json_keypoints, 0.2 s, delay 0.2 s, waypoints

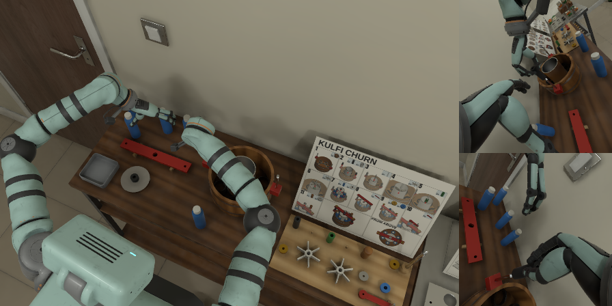R 593 98 267, 6 -4 -100, 84 54 2, 10, tips 13 27 104, 18 45 105, 3 53 105. L 557 246 294, 0 0 -100, -48 88 0, 81, tips 13 26 94, 18 -105 94, 4 -105 95. Base. Camera 24 -319 1352, 44 25 -86, 43 -90 -4
{"right": {"points": [586.2, 103.9, 386.4, 580.6, 90.3, 266.4, 605.8, 106.7, 267.1], "thumb": [13.3, 26.5, 104.5], "index": [17.8, 45.2, 104.7], "middle": [3.3, 52.9, 105.5]}, "left": {"points": [556.5, 245.8, 413.5, 532.5, 290.2, 293.6, 580.6, 201.8, 293.5], "thumb": [12.6, 26.5, 93.8], "index": [17.9, -105.3, 93.9], "middle": [3.8, -105.4, 94.8]}, "base": [0.0, 0.0, 0.000]}

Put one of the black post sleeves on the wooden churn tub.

{"right": {"points": [586.7, 106.7, 380.3, 584.6, 91.5, 260.9, 601.4, 102.4, 260.9], "thumb": [12.3, 37.4, 100.5], "index": [17.5, 42.5, 103.6], "middle": [4.2, 43.9, 101.5]}, "left": {"points": [556.5, 246.0, 413.4, 532.5, 290.5, 293.5, 580.6, 202.1, 293.3], "thumb": [12.3, 26.2, 94.1], "index": [18.0, -105.6, 93.4], "middle": [3.8, -105.4, 94.7]}, "base": [0.1, 0.2, 0.000]}
